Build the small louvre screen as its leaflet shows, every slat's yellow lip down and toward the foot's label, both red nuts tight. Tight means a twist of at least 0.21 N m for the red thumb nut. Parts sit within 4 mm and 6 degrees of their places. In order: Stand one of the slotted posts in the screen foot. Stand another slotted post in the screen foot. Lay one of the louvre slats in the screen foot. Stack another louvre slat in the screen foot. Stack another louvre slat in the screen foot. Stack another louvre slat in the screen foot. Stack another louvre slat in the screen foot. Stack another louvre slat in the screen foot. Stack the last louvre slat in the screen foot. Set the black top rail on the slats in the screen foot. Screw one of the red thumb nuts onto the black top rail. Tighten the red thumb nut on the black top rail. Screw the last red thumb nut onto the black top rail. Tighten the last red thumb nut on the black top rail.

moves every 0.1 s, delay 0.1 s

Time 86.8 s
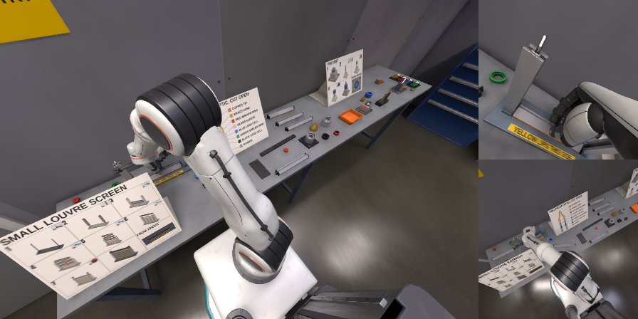C552 R397679375503600499451502587008t521550677i534578677m509580677r485560580l469559573e477544305 E466552

R500482498499501501500t500492500i500512501r500499507l501497508
R501484497r500499504l500499505
R501488498499500500500r500500503l500500504
R501493499i500501500r500500503l501500502
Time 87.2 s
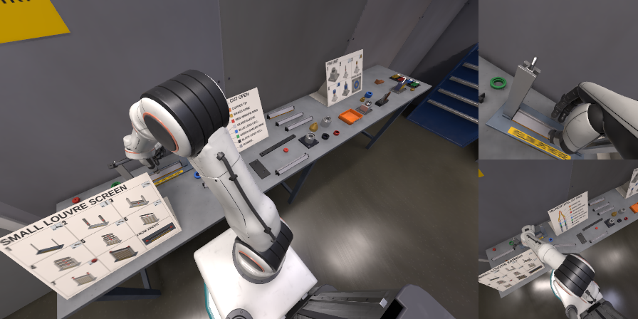C552 R396672375503600498452503588027t521542677i534590678m509591677r486558588l469556581e481542303 E466552

R501496500r500500503l501500502
Rr500500503l501500502
Rl501500502
Rr500499502
Rl501499501
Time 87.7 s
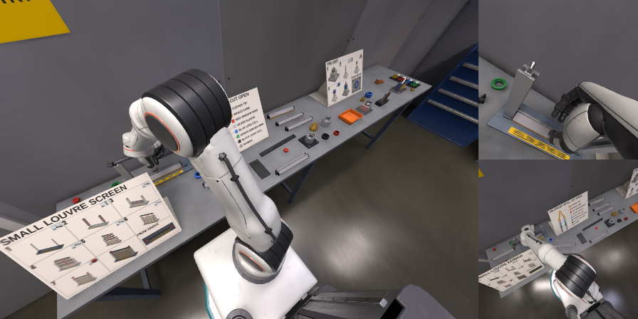C552 R396672375503600498452503588028t521542677i534591678m509591677r486558592l470556584e481542302 E466552

R502498498500502500500r500499501
R504496497500504500500
R506491495500506500500
R507488493500509500500
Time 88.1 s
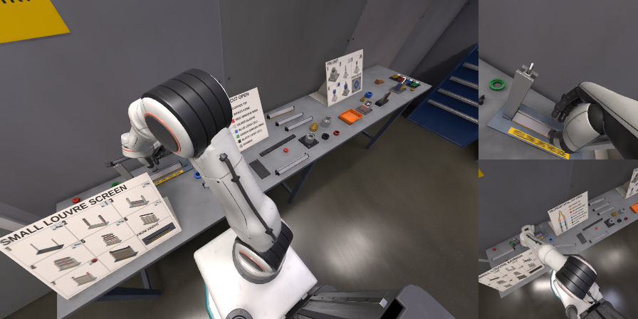C552 R398670373503600498457503590028t521542677i534591678m509591677r486557593l470555585e482541301 E466552

R510485490500513500500
R513483487500516500500
R514482487500517500500
R515483487500518499500
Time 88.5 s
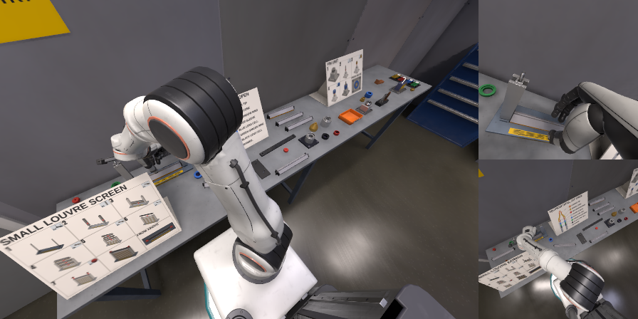C552 R402663369501600498479503598028t521542677i534591678m509591677r486557593l470555585e486538296 E466552

R516486488500519499500
R516490490500518499500
R517493492499518499500
R517495494499518499500
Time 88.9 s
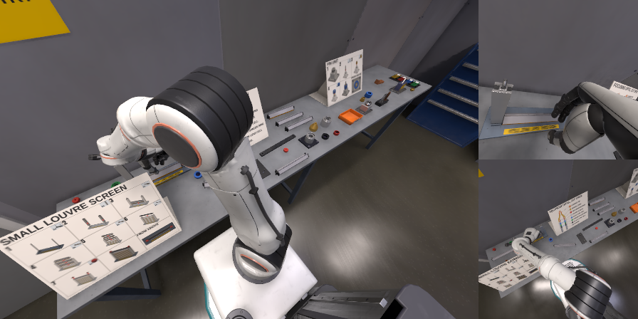C552 R409658364500600498503502600028t521542677i534591678m509591677r486557593l470555585e488537292 E466552

R517497494500518498500
R518497494500518498500
R518497495500518499500
R518496495500519499500
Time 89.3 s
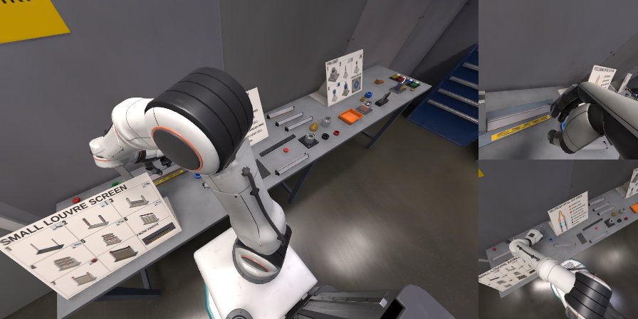C552 R416657362500600498531502595028t521542677i534591678m509591677r486557593l470555585e488536291 E466552

R518496495500518499500
R519496495500518499500
R519496495500518498500
R518496494500519498500
